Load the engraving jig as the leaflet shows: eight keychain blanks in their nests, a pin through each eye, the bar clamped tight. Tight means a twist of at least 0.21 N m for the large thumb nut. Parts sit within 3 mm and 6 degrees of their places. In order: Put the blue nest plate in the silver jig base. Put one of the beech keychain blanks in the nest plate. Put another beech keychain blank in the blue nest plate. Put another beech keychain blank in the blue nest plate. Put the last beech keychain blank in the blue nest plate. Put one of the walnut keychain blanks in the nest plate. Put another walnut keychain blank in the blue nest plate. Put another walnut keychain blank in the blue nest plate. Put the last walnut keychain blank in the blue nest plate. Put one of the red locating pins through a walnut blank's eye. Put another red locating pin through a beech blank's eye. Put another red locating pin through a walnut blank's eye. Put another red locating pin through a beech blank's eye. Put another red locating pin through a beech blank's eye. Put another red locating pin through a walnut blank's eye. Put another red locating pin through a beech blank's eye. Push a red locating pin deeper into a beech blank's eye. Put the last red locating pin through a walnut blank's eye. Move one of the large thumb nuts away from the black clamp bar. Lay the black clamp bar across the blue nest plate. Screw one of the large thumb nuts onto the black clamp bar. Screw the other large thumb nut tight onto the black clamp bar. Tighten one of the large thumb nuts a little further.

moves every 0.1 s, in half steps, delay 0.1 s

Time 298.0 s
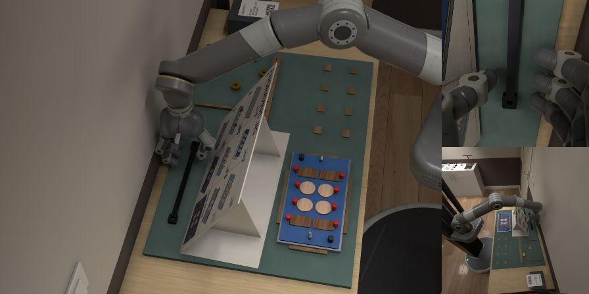C552 R460859528495600499401495515038t500468676i530529678m500529678r470529678e549753532

R502506499t500506499i500495500m500495500r500496500
R503514498
R503516498m500495500r500496500
R502512499t500502500i500499500m500499500r500499500
R502508499t500507498i500497499m500497499r500497499
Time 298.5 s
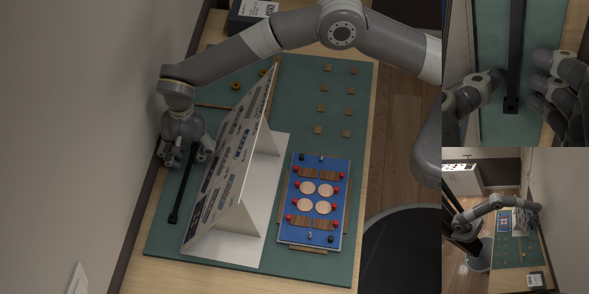C552 R461862528495600499401495515028t500473676i530524678m500524678r470525678e548754532

Rt500501500i500499500m500499500r500499500
R500502500t500506498i500496499m500496499r500497499
Rt500499500i500501500m500500501r500501500
Rt500504499i500498500m500498500r500499500
Rt500499501i500501501m500501500r500501501
Rt500502500i500499500m500499499r500499500
Rt500504499i500497499m500497499r500497499
Rr500497499
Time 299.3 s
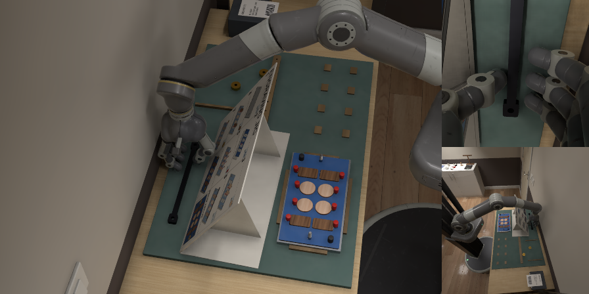C552 R461863528495600499401495515021t500478675i530522678m500522677r470523678e548754532

Rt500504499
Rt500499502i500499501m500499501r500500501
Rt500495502i500498501m500498501r500498501
Ri500497501m500497501
Rt500497501i500496501m500496501r500496501
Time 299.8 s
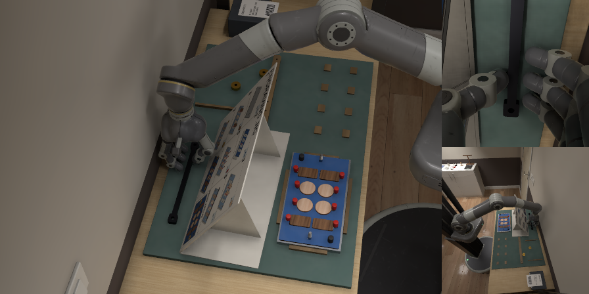C552 R461863528495600499401495515016t500479675i530519678m500519678r470520678e548754532

Ri500495500m500495500r500496500
Ri500495500m500495500r500495500
Ri500494500m500494500r500495500
Ri500495500m500495500r500495500
Ri500494500m500494500r500495500
